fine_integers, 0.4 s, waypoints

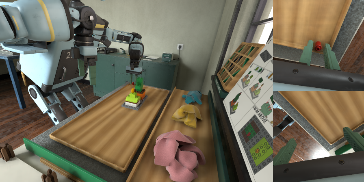R 357 -231 200, 0 0 -100, 87 -50 0, 110. L 355 266 29, 0 0 -100, -100 0 0, 26. Base. Camera 721 -639 373, -32 86 -39, 93 37 7
35710,-23114,20007,27194,15714,-49,11000,35477,26593,2943,22235,-22131,28,2562,0,0,0

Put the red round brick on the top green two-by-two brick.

35709,-23114,20005,27195,15714,-50,11000,35585,26620,2766,22244,-22137,38,0,2,-1,0
